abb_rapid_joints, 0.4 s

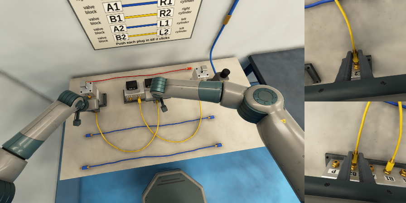R joints 82 3 -102 69 -104 71 -110, 708 58 52, 20 0 -98, 0 100 0, 17. L joints 80 52 -98 82 79 -63 34, 703 419 46, 20 0 -98, 0 100 0, 17. Torso joints 805. Base. Camera 387 121 797, 39 -4 -92, -14 -99 -1
T_ROB_R: MoveAbsJ [82.0,3.0,-102.1,68.8,-104.5,71.3,-109.9], vmax, fine, tool0;
T_ROB_R: g_MoveTo 17.0;
T_ROB_L: MoveAbsJ [79.6,51.8,-98.0,82.1,78.7,-63.4,34.1], vmax, fine, tool0;
T_ROB_L: g_MoveTo 17.0;
Set_torso [805.3];
Set_base [0.0,0.0,0.0];

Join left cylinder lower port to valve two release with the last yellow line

T_ROB_R: MoveAbsJ [81.7,2.5,-101.9,66.7,-104.2,70.8,-111.6], vmax, fine, tool0;
T_ROB_R: g_MoveTo 0.1;
T_ROB_L: MoveAbsJ [79.4,50.8,-97.7,80.1,79.3,-63.4,33.0], vmax, fine, tool0;
T_ROB_L: g_MoveTo 0.1;
Set_base [-0.1,0.0,0.0];
